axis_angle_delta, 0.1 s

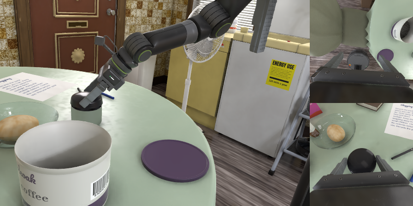R 514 -586 80, 52 -43 -74, -64 -77 0, 89. L 620 -18 344, 0 0 -100, 0 -100 0, 110. Camera 928 44 386, -69 -61 -39, -69 72 10

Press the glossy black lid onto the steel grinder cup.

right position: 0.0 0.1 -0.2; gripper: 7.5
left position: 0.0 0.0 0.0; rotation: -0.61 -0.79 -0.07 0.1
